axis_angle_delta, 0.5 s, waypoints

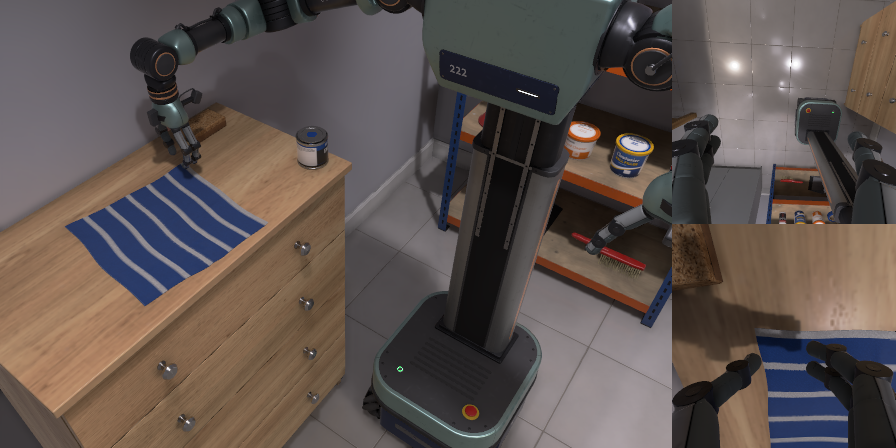R 413 -582 55, -3 1 -100, 9 100 1, 45, tips 0 -32 146, 12 31 147, -12 31 147. L 411 361 287, 0 0 -100, 0 -100 0, 126, tips 0 75 145, 12 -74 147, -12 -74 147. Camera 1059 356 854, -58 -45 -68, -60 80 -1

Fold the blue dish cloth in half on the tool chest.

right position: -0.1 0.3 -3.7; rotation: -0.12 -0.99 -0.01 1.8; gripper: 4.5; thumb: 0.0 0.0 0.0; index: 0.0 0.0 0.0; middle: 0.0 0.0 0.0
left position: 0.0 0.0 0.0; rotation: -0.58 -0.81 0.10 0.1
